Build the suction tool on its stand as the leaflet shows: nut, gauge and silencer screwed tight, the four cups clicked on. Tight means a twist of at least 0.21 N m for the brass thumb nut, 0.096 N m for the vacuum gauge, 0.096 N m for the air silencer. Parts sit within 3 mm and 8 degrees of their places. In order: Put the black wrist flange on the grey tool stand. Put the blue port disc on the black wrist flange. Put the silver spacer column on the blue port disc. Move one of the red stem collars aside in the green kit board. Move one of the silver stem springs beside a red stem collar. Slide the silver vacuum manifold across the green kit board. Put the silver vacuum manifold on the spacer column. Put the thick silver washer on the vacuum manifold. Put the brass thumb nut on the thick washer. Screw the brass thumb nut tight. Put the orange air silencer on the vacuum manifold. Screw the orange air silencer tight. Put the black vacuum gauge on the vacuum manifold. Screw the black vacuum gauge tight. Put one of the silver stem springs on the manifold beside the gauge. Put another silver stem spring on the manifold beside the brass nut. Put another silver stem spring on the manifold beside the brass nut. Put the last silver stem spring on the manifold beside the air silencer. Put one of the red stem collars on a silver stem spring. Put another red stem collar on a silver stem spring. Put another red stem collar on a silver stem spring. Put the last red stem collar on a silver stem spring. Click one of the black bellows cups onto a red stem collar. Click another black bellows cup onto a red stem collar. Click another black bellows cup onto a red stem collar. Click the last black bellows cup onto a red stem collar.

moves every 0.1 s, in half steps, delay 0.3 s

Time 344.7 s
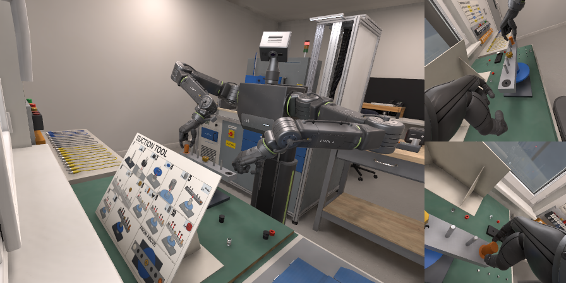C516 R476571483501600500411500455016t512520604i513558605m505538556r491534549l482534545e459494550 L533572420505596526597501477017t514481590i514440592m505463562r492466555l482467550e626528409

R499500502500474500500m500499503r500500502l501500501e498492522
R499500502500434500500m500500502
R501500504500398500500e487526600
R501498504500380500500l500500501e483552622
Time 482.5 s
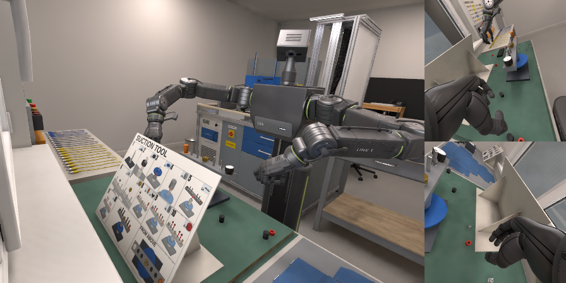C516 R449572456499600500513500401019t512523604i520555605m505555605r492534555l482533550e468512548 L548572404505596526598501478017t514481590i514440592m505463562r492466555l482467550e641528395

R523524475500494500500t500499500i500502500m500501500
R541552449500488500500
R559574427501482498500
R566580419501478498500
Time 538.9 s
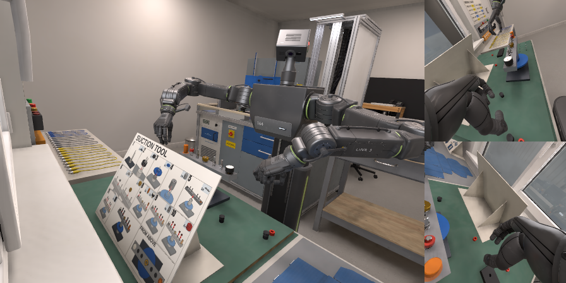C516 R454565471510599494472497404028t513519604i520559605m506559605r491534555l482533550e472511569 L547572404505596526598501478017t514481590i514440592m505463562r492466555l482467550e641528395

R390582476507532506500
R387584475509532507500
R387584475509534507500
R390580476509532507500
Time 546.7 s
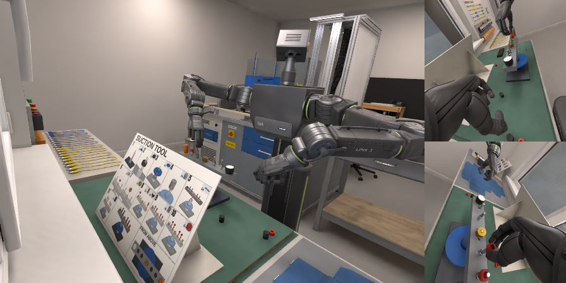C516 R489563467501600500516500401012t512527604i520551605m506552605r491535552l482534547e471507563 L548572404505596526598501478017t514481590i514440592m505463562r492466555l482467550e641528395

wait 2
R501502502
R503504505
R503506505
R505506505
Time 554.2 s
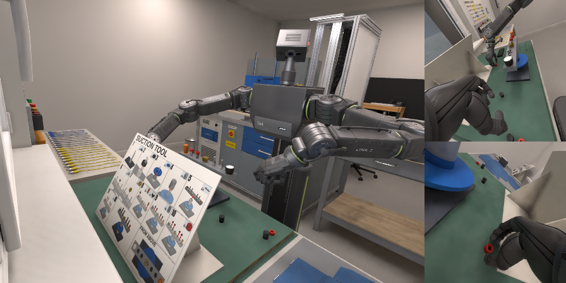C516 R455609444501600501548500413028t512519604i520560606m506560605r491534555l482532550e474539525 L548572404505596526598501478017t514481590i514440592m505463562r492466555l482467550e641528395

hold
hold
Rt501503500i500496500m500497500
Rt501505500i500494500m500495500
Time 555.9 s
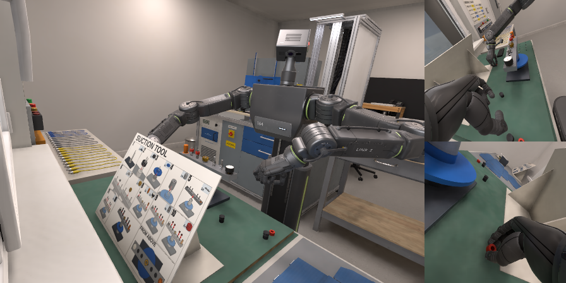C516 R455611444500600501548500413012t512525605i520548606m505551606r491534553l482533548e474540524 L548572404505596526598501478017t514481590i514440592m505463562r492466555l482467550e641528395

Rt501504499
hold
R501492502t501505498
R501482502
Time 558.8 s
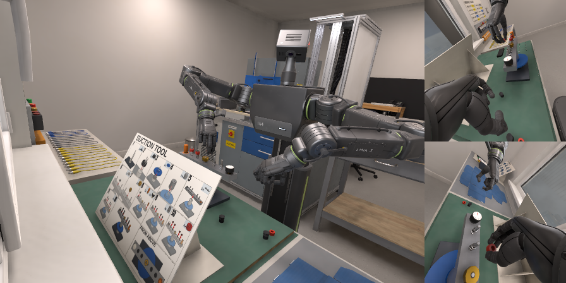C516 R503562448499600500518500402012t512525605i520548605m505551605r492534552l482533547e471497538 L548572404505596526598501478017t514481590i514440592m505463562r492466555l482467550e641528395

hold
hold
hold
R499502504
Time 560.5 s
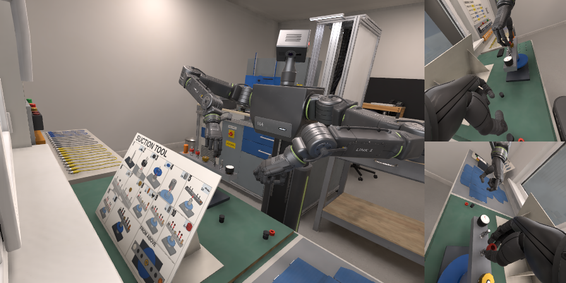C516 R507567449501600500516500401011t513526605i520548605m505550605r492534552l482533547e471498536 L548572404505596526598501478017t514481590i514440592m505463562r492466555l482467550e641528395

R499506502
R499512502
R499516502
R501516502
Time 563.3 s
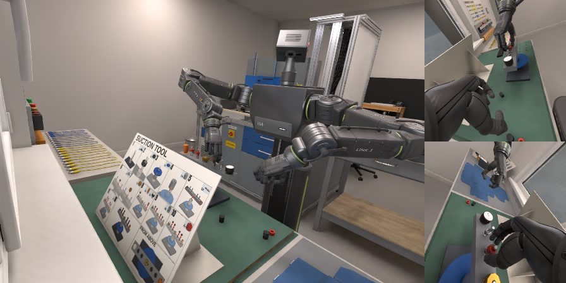C516 R507571449501600500516500401026t512520605i520558605m505559606r492534555l482533549e471501535 L548572404505596526598501478017t514481590i514440592m505463562r492466555l482467550e641528395

Lt500505507i500493508m499499510
Lt500515513i501482513m499490528
Lt500524512i503476510m499465540
Lt500525506i505480504m501454533
Lt499516500i503492500m501458515
Li504496500m501476502
Li502498500m500489499
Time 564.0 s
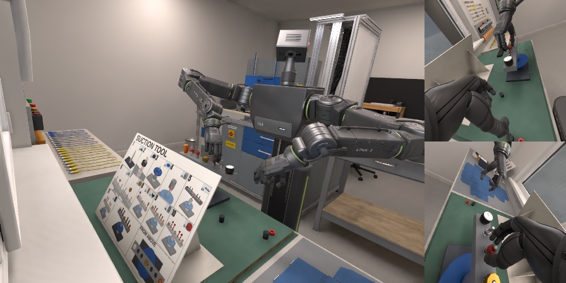C516 R507571449501600500516500401026t512520605i520558605m505559606r492534555l482533549e471501535 L548572404505596526598501478044t514495603i515422605m504454590r492466555l482467550e641528395

Lt499501500
R501496502 L501500502t499493501i500505501m500502500
R501480504 L506518500495510503500t500487501i500512501m500509500
R498460508 L515540498488522505500t500487501i500512500m500512500
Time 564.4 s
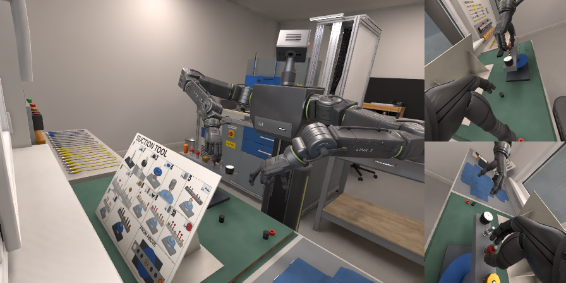C516 R507571449501600500516500401026t512520605i520558605m505559606r492534555l482533549e471501535 L548572404505596526598501478081t513510603i520411604m505412605r492466555l482467550e641528395

R486448521 L522558496483534508500m500512500
R472446540501502498500e502472559 L526564497481538509500t500495500i500508499m500512500
R449452557502502499500e502480582 L526568495481540509500t500496499i500511500m500512500
R431460570e504490597 L526568495481540509500t500498498i500513500m500512500
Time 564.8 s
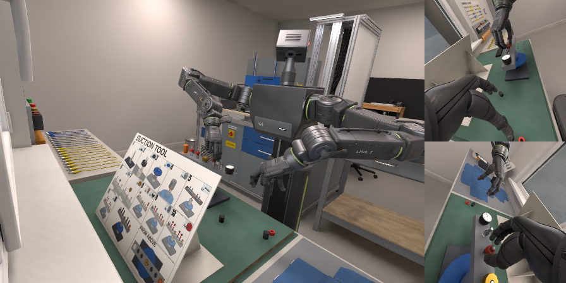C516 R507569449501600500516500401026t512520605i520558605m505559606r492534555l482533549e471500536 L548574404505597525597501476073t512503604i519420607m505416605r492466555l482467550e641529395

R420466580504502501500e505506609 L525568492479540509500t500493499i500511500m500511500
R416468587 L525566492481538509500t500489500i500505500m500505500
R417470589501502502500 L521560493483532508500t500488500i500503500m500504500
R419470590499502502500 L516550496488524507500t500497500i500502500m500503499
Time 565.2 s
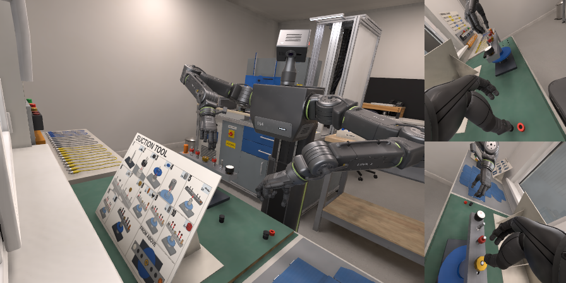C516 R502561455501600501515500401026t512520605i520558605m505559606r492534555l482533549e471496548 L552585402504599514590503456050t513495605i519432605m505431605r492466555l482467550e642532396

R424472589 L509538498i500501500m500501500
R429474584498502499500 L504530499496506501500t500501500
R449482563 L502520501t500494500i500501500m500502500l500500499
Lt500498500i500499500m501500500l500501500
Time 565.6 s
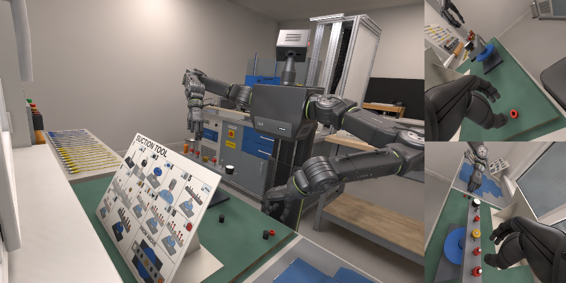C516 R487555470500600501514501401026t512520605i520558605m505559606r492534555l482533549e473500567 L556596400500600503578501437031t513483605i519440605m505440605r492466555l482467550e642535396

Lt500498500i501500500l500501500
R499498504 Lt500499500i500499500m500499500l500500501
hold
hold
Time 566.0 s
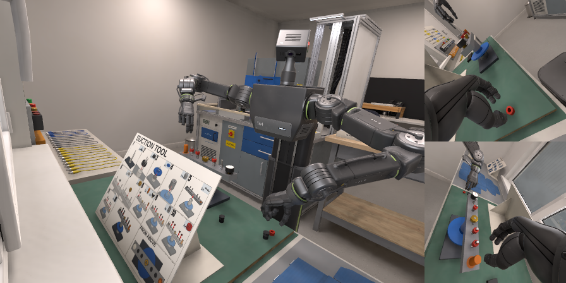C516 R478552481501600499513499401026t512520605i520558605m505559606r492534555l482533549e477506579 L556600400500600501576501435029t513483605i519441605m505441605r492466555l482467550e642536396

L501514504
L501532504
L499544504
L499546504
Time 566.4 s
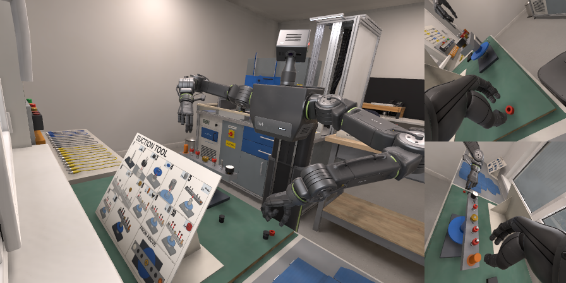C516 R477552482501600500513500401026t512520605i520558605m505559606r492534555l482533549e477506579 L556601400500600501576501435028t513481605i520440605m505441605r492466555l482467551e642536396

L499538504
L501528504
L501518502
L502514501
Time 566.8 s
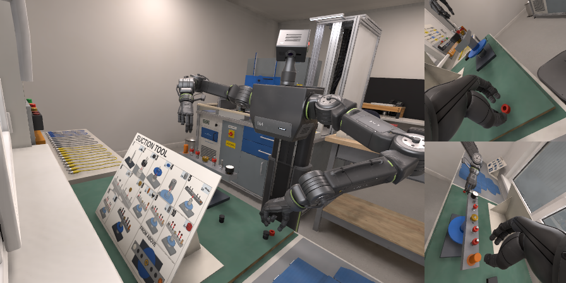C516 R477552482501600500513500401026t512520605i520558605m505559606r492534555l482533549e477506579 L556607400500600501576501435028t513481605i519440605m505441605r492466555l482467551e640539397

L502508501
hold
hold
hold
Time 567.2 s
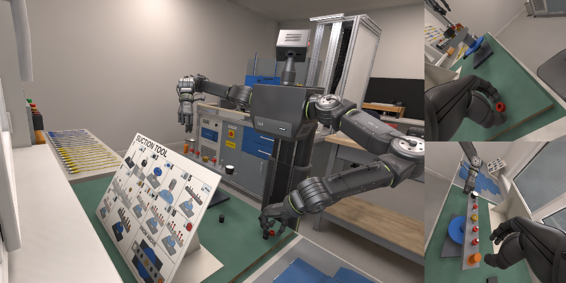C516 R477552482501600500513500401026t512520605i520558605m505559606r492534555l482533549e477506579 L556611401500600501576501435028t513481605i519440605m505441605r492466555l482467551e639540397

Lt500497500i500502500m500503500
Lt500495500i500508500m500505500
Lt500495500i500510500m500505500
Lt500495500i500505500m500505500
Lt500496500i500504500m500505500
Lt500496500
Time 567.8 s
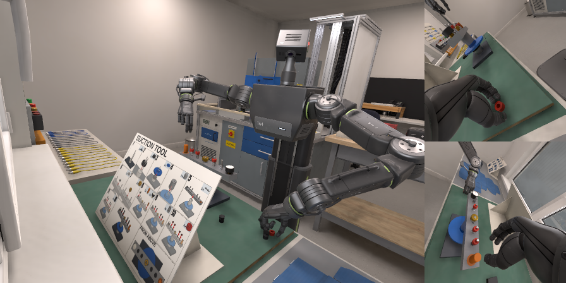C516 R477552482501600500513500401026t512520605i520558605m505559606r492534555l482533549e477506579 L556611401500600501576501435023t513479605i520443605m505443605r492466555l482467551e639541397

Lt500498499m500501499l500500499
Lt500497499r500500499l500500498
Lt500495499i500503499m500503499r500500498
Ll500500498
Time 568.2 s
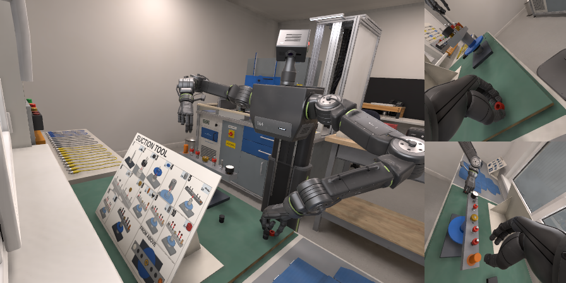C516 R477552482501600500513500401026t512520605i520558605m505559606r492534555l482533549e477506579 L556611401500600501576501435014t513475605i520449606m505448606r492466555l482467551e639541397

Lr500500498
hold
hold
hold
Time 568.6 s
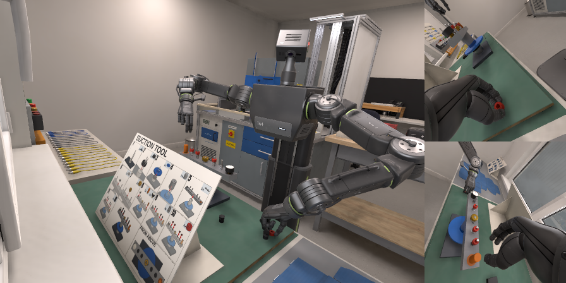C516 R477552482501600500513500401026t512520605i520558605m505559606r492534555l482533549e477506579 L556611401500600501576501435012t513474605i520450605m505448605r492466553l482467549e639541397

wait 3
L502492501
L502484501
L502474501
L500466500
L500464500
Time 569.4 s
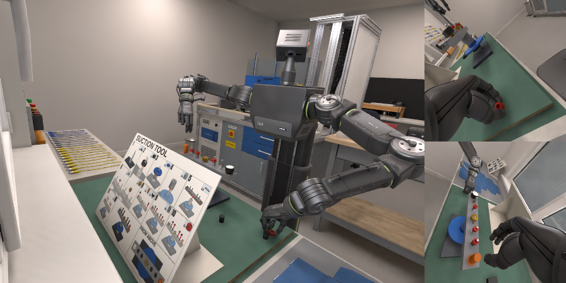C516 R477552482501600500513500401026t512520605i520558605m505559606r492534555l482533549e477506579 L556611401500600501576501435012t513474605i520450605m505449605r492466552l482467548e639541397

L500464500
L502474501
hold
hold
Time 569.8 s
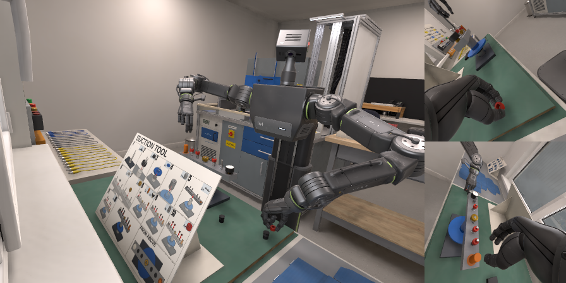C516 R477552482501600500513500401026t512520605i520558605m505559606r492534555l482533549e477506579 L556606400500600501576500435012t513474605i520450605m505449605r492466552l482467548e640539397

hold
hold
L483468522499492502500
L466436542498482501500e496478493
L448408560498472501500
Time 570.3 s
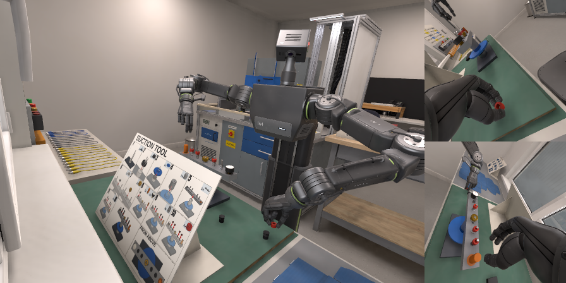C516 R477552482501600500513500401026t512520605i520558605m505559606r492534555l482533549e477506579 L556603400500600501576501435012t513474605i520450605m505449605r492466552l482467548e641538397

L441398565498468501500
L436396567498466501500
L433398569498464501500
L433400571498460501500t501495498m500502499r500499499l500499499
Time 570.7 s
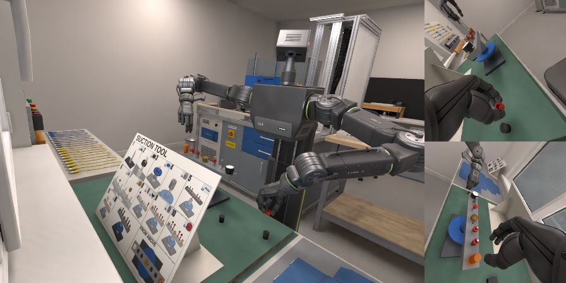C516 R477552482501600500513500401026t512520605i520558605m505559606r492534555l482533549e477506579 L551596405500600500581500441012t513474605i520450605m505449605r492466552l482467548e641535396

L432404573497458503500
L429410576497458503500
L426418581499458502500
L417434583504460501500e369494493
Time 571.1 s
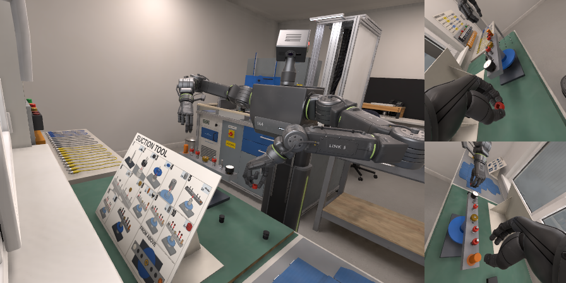C516 R477552482501600500513500401026t512520605i520558605m505559606r492534555l482533549e477506579 L539577417500600497592499461012t513474604i520450605m505449605r492466552l482467547e634533393

L412450586506462502500e361486501
L413468582508468500500e365468508
L422482574508474500500e380458515
L446500552506482500500e423468510
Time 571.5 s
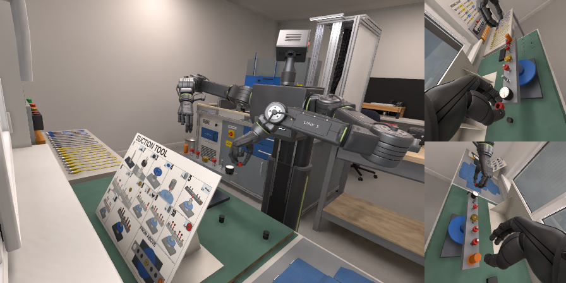C516 R477552482501600500513500401026t512520605i520558605m505559606r492534555l482533549e477506579 L528565429500600497598499480012t513474604i520450605m505449605r492465551l482466547e617532391

Re501494498 L471512529
L491514510
hold
L504504499501500502500
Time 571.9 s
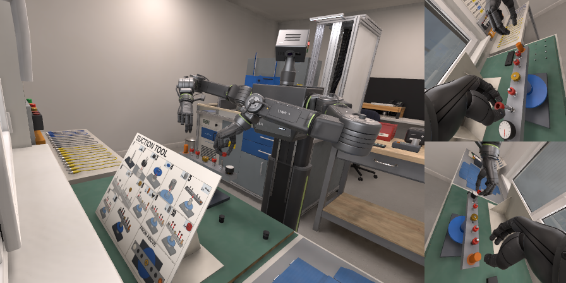C516 R477552482501600500513500401026t512520605i520558605m505559606r492534555l482533549e477506579 L514562442501600501600499497012t513474604i520450605m505449605r492465551l482466547e597526393

hold
hold
hold
hold
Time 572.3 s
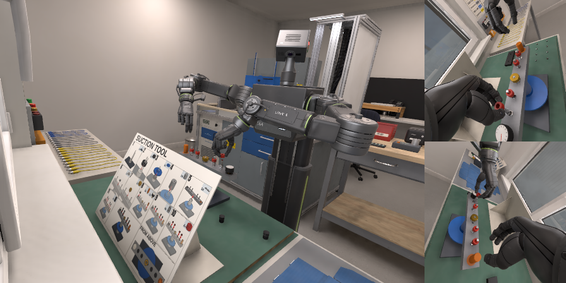C516 R477552482501600500513500401026t512520605i520558605m505559606r492534555l482533549e478505579 L514564442500600502600500498012t513474604i520450605m505449605r492465551l482466547e595526393

hold
L502498499
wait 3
L504504501
L504508499
L502510499
L502510499
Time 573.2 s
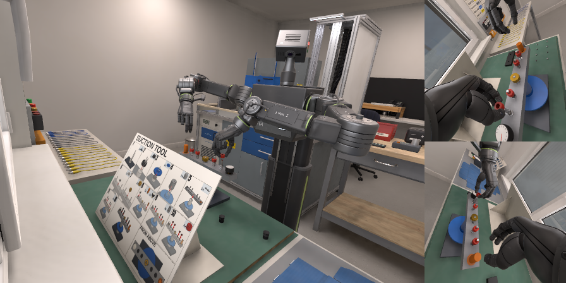C516 R477552482501600500513500401026t512520605i520558605m505559606r492534555l482533549e478505579 L514564442500600502600500498012t513474604i520450605m505449605r492465551l482466547e595527393

L502508499
L502508501
L502506501
L502506501
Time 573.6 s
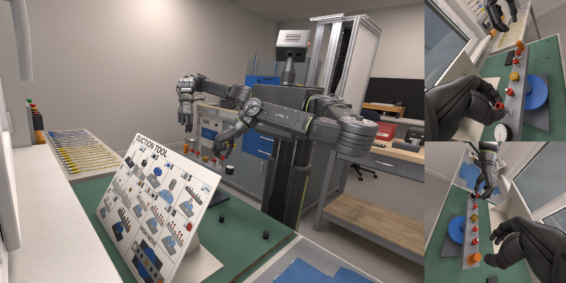C516 R477552482501600500513500401026t512520605i520558605m505559606r492534555l482533549e478505579 L514565442500600502600500498012t513474604i520450605m505449605r492465551l482466547e596528393

L502504501
L504504501
hold
L504502501
